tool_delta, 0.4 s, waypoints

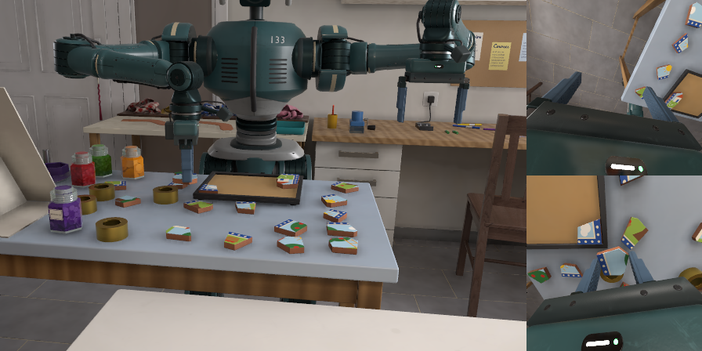R -161 273 996, 0 100 -1, 9 -1 -100, 51. L 358 141 997, 0 100 0, -100 0 3, 110. Base. Camera 343, 0 27 96, 100 -2 0

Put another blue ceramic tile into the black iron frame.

R536450505501500411494 B500500500
